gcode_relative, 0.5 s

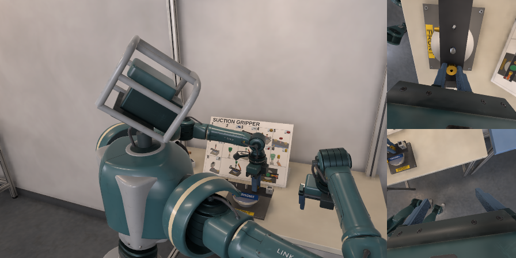R 399 -300 1104, 34 18 -92, 47 -88 1, 110. L 539 79 921, 0 0 -100, 94 34 0, 23. Base. Camera -257 -634 1644, 52 76 -39, 81 -59 -6

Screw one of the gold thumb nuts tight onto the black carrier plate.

T2 G91 G1 X0.0 Y0.0 Z0.0 A0.0 B0.0 C-56.3 S0.0
